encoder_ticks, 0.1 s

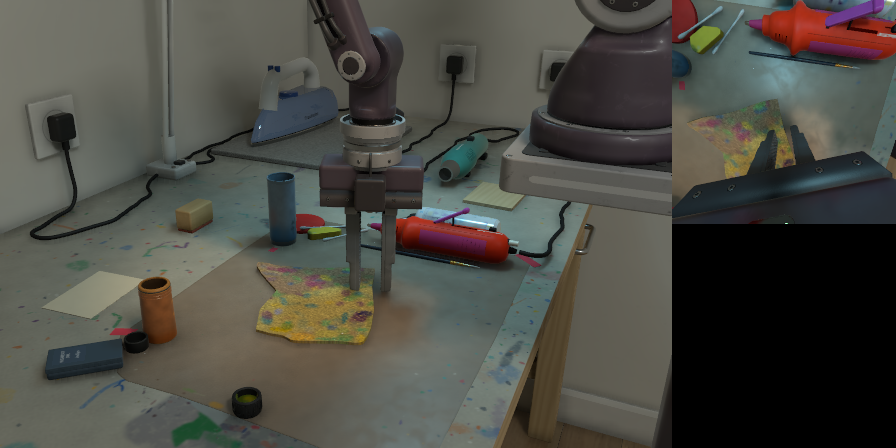R joints -3 59 -2 144 -3 -23 -106, 345 -42 22, 0 0 -100, -94 -35 0, 24. Camera 72 601 381, 41 -83 -38, -90 -44 -1
2018,2716,2031,3689,2015,1788,842,24

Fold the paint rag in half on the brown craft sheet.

2017,2723,2031,3685,2016,1785,843,24
